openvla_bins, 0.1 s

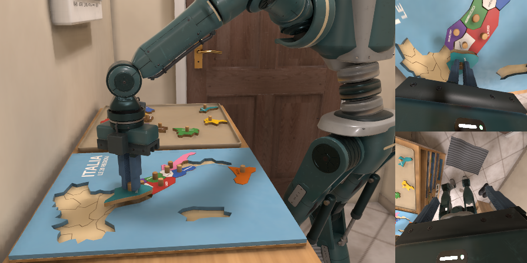R 370 -413 1364, 0 95 32, 81 -19 55, 110. L -133 102 720, 1 95 31, 93 11 -35, 11. Base. Camera 375, 0 -95 -32

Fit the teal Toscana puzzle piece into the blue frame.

128 128 128 128 128 128 255 128 129 129 128 128 128 0 128 128 128
